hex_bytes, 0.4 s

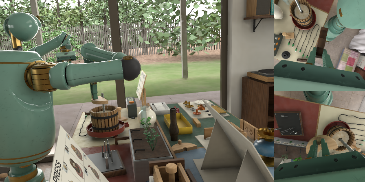R -224 278 1173, -1 100 0, -47 0 88, 14. L -426 193 1489, 9 94 -33, -97 0 -25, 21. Base. Camera 1332, -2 22 98, 100 7 0

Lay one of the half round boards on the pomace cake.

6E58B47368067FE191FFF800800800800800800FED800800800
